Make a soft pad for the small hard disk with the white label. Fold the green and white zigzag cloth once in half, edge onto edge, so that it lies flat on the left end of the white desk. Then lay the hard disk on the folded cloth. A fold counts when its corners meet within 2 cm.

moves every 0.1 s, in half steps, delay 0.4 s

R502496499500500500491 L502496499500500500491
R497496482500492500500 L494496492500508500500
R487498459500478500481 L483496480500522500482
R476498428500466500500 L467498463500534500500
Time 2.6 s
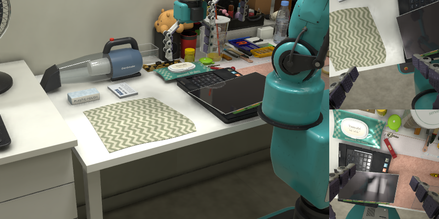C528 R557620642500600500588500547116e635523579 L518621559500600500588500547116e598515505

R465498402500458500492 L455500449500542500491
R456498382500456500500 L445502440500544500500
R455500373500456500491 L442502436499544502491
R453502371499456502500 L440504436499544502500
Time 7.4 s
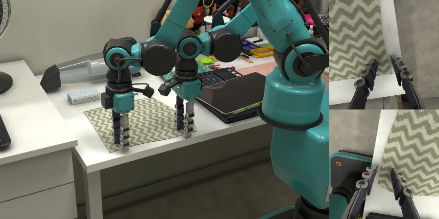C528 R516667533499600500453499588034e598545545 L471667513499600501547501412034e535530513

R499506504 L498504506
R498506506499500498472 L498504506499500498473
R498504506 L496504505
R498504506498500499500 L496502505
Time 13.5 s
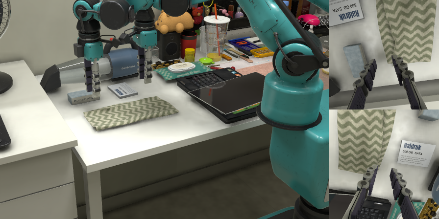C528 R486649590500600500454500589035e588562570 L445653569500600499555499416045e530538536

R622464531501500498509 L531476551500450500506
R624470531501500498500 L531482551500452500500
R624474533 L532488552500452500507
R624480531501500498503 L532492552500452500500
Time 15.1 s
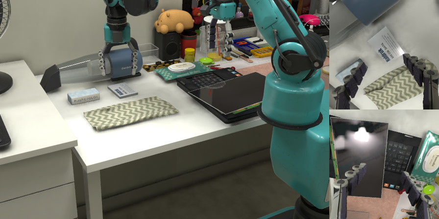C528 R547632606500600500454500589080e633521569 L463652600500600500599500515086e537537547

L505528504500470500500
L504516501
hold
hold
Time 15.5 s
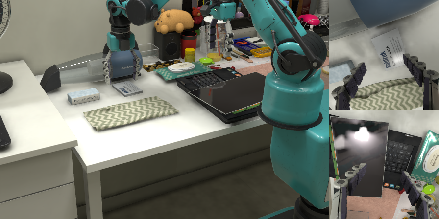C528 R548632606500600500454500589080e633521569 L465660603500600500591500542086e535541551

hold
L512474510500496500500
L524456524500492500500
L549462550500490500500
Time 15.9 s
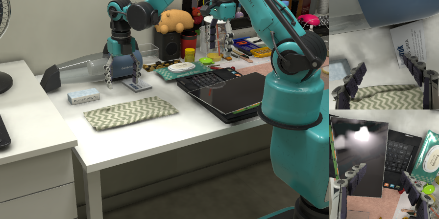C528 R548632606500600500454500589080e633521569 L465663603500600500586500551086e534543552

L569486569500490500500
L562514563500492500500
L542528540500494500500
L520524517
hold
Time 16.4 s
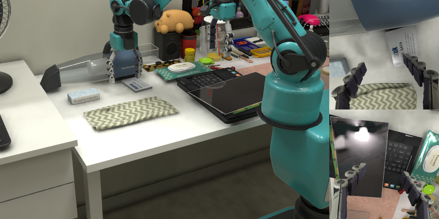C528 R548632606500600500454500589080e633521569 L468659607500600500584500554086e537540553

L504502501
hold
hold
hold
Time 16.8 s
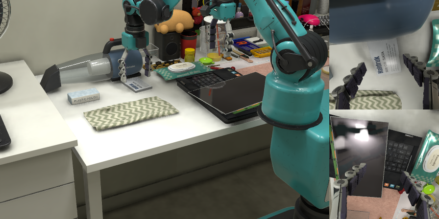C528 R548632606500600500454500589080e633521569 L476662615500600499582500557086e539542557

L502510499502502501500
L504522499502506501500
L504524499
L504518501
hold
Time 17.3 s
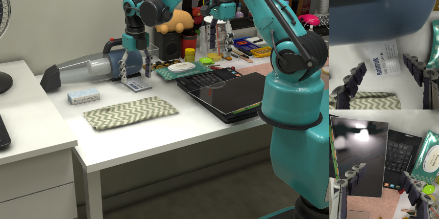C528 R548632606500600500454500589080e633521569 L477663615500600500582500557086e539542558

hold
hold
L502496499500500500460
L502496499500500500460
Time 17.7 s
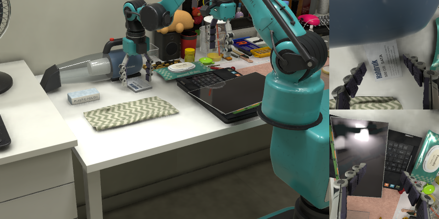C528 R548632606500600500454500589080e633521569 L477667615500600501584500555086e538544559

L502496499500500500460
L502496499500500500460
L502496499500500500460
L501496498500500500490
L501494498500500500490
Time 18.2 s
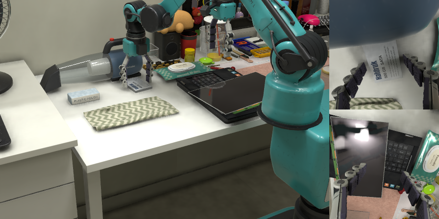C528 R548632606500600500454500589080e633521569 L477668615500600501584500555085e537544559

L501486496500500500490
L502472492
L501454475
L500444460
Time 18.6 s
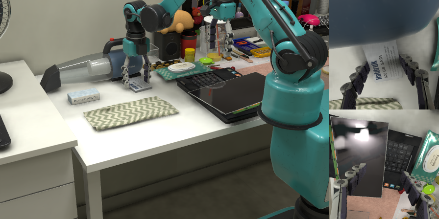C528 R548632606500600500454500589080e633521569 L477668615500600501584500555069e537544559

L499454462
hold
hold
hold
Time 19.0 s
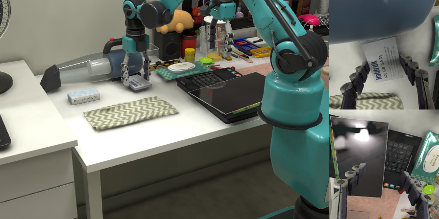C528 R548632606500600500454500589080e633521569 L477663613500600500584500555069e538542557

hold
hold
L501486475500502500500
L499478448500504500500
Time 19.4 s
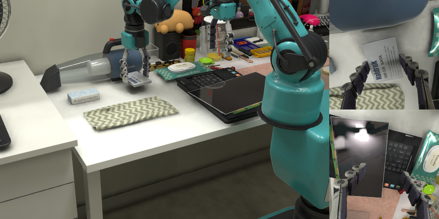C528 R548632606500600500454500589080e633521569 L476659609500600501584499555069e540538553

L497472413500506500500
L496472390499506502500
L493478377499506502500
L493486370498506501500
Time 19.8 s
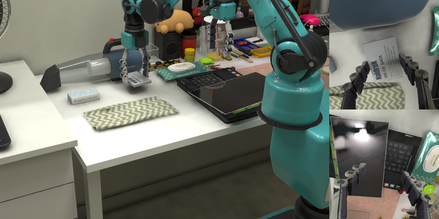C528 R548632606500600500454500589080e633521569 L476659608500600500584500554069e540538553

L493498370498506499500
L493508370498506499500
L494524383498506499500
L497536399498506499500
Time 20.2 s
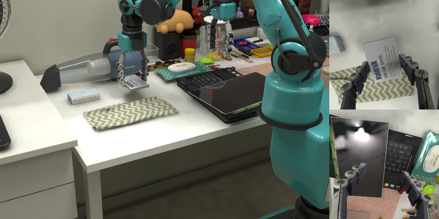C528 R548632606500600500454500589080e633521569 L475655590500600501586500551069e543532544

L498544430
L500544458498504501500
L500536479
L502524492
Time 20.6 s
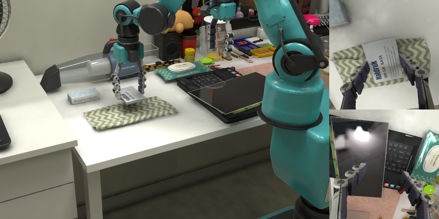C528 R548632606500600500454500589080e633521569 L474658570500600501588500548069e542529536

L503512497500500500500
hold
hold
hold
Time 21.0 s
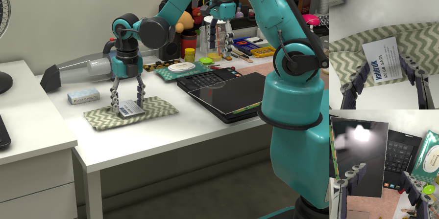C528 R547632606500600500454500589080e633521569 L473665562500600500589500546069e538532535

hold
L502496501500500500517
hold
hold
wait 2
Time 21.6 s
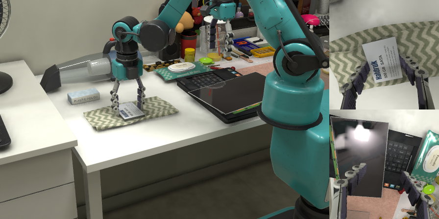C528 R548632606500600500454500589080e633521569 L473667562500600500589500546069e536533535

hold
L502486499
L502468499
L502440499500500500508
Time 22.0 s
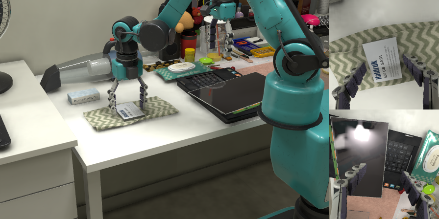C528 R548632606500600500454500589080e633521569 L473667562500600500589500546086e536533535

L502412499
L502390499500500500514
L502376499
L502380499
L502398499
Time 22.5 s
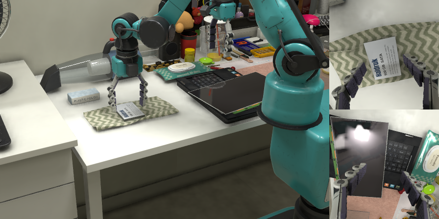C528 R547632606500600500454500589080e633521569 L473663562500600500589500546086e539531534

L502428499
L502458499
hold
hold
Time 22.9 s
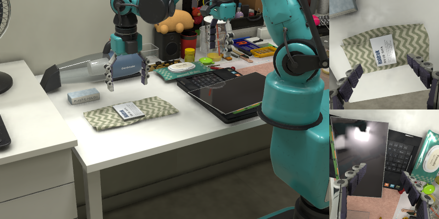C528 R548632606500600500454500589080e633521569 L473644562500600500589500546100e550523529

hold
hold
L502530501501500502493
L502568501501500502487
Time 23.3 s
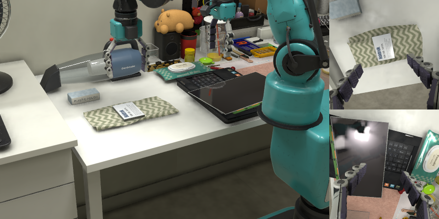C528 R548632606500600500454500589080e633521569 L473635562500600500589500546100e556521527

L500602500
L500616500
L500612500
L502600501500498500500
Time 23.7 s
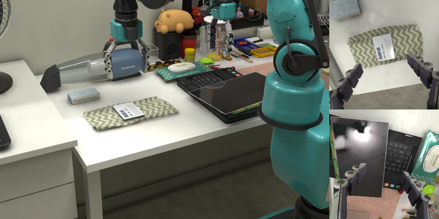C528 R548632606500600500454500589080e633521569 L473638562500600500589500546100e555521527

L502574499
L502552499
L502528499
hold
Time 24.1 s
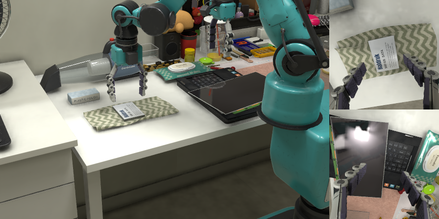C528 R547632606500600500454500589080e633521569 L473657562499600500589501546087e544527532

hold
L502496499500500500460
L502496499500500500460
L502496501500500500460
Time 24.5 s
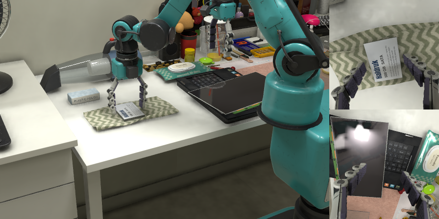C528 R548632606500600500454500589080e633521569 L473666562499600500588500547087e537532535

L502496501500500500460
L502496501500500500490
L502496499500500500490
L502494499500500500490
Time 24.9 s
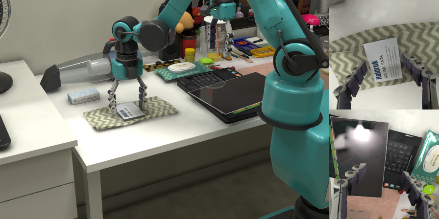C528 R548632606500600500454500589080e633521569 L473666562499600500588500547074e536533535

L502484499
L501474498
L497460497
L493456496
L494464494
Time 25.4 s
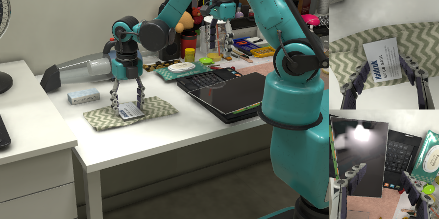C528 R548632606500600500454500589080e633521569 L473666562500600500588500547069e536533535

hold
hold
hold
hold
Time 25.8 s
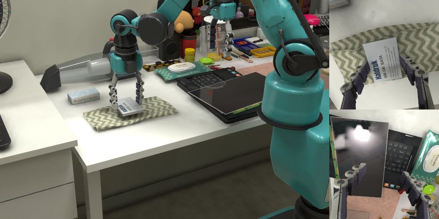C528 R548632606500600500454500589080e633521569 L472661562500600500588500547069e539530533

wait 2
L478494483
L452492465
L430496449
L422502447
L435512459
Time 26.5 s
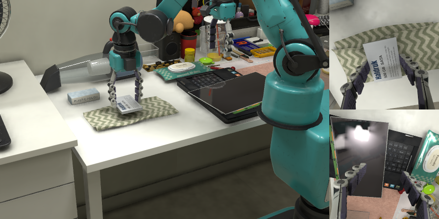C528 R548632606500600500454500589080e633521569 L471659562500600500588500547069e540529533

L458520475
L477524493
L489522507
L495520515
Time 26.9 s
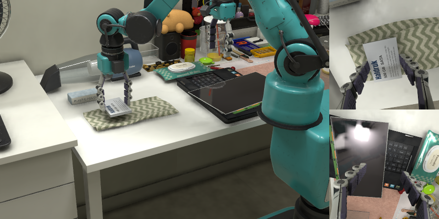C528 R547632606500600500454500589080e633521569 L462659555500600500588499547069e535532530

L497516518
L500510513
L500502506
hold
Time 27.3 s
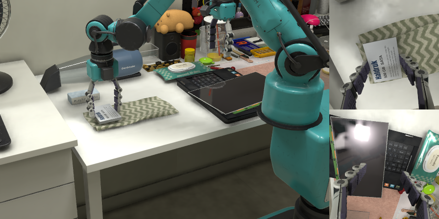C528 R548632606500600500454500589080e633521569 L456664553500600500588500547069e530536530

hold
hold
L502496499500500500517
hold
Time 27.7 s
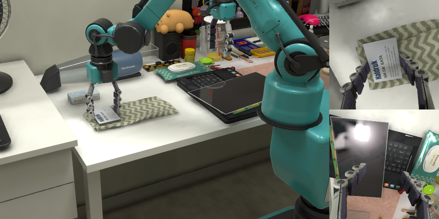C528 R548632606500600500454500589080e633521569 L455666555500600500588500547069e528538532

hold
hold
hold
hold
L502486501
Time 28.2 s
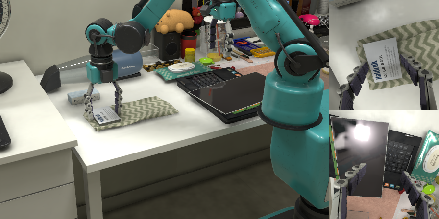C528 R548632606500600500454500589080e633521569 L455666555500600500588500547085e528538532

L502468501
L504440501500500500508
L510410503
L517386507500500500514
L528374513
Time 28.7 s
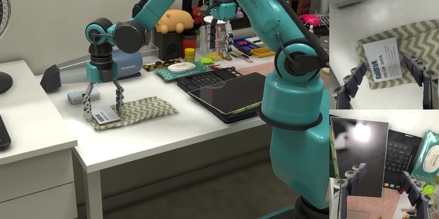C528 R548632606500600500454500589080e633521569 L455666555500600500588500547086e529538532

L535380515
L535400515
L529430513
L519460508
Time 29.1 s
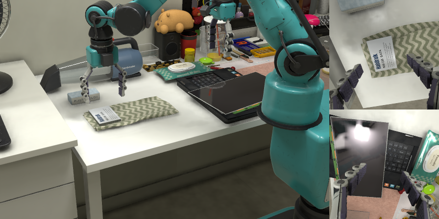C528 R548632606500600500454500589080e633521569 L456651556500600500588500547100e536532530

hold
hold
hold
hold
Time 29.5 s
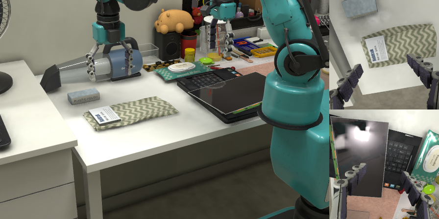C528 R548632606500600500454500589080e633521569 L461636558500600500588500547100e547524527

hold
hold
hold
hold
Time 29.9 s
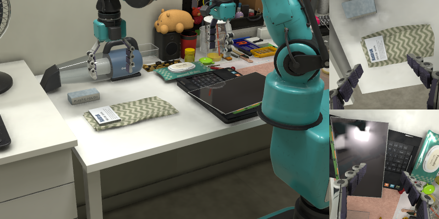C528 R548632606500600500454500589080e633521569 L462635558500600500588500547100e549524527

hold
hold
hold
hold
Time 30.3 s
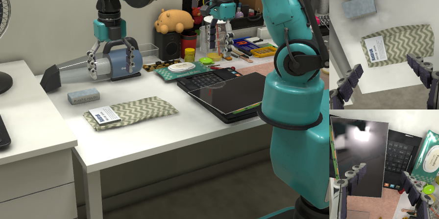C528 R548632606500600500454500589080e633521569 L462635558500600500588500547100e549523527

hold
